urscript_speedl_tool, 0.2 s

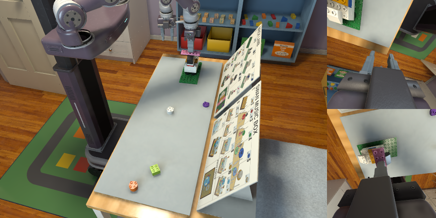R 94 704 1132, 1 100 0, -24 0 -97, 0. L -22 727 1300, -1 100 0, -99 -1 11, 40. Base. Camera 873, -4 70 71, 100 6 0

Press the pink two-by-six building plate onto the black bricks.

speedl(in_tool([-0.002, -0.001, 0.007, 0.00, 0.00, 0.00]), a=5) # right
rq_move(255) # right
speedl(in_tool([0.000, 0.000, 0.000, 0.00, 0.00, 0.00]), a=5) # left
rq_move(148) # left
set_base([0.000, 0.000, 0.00])
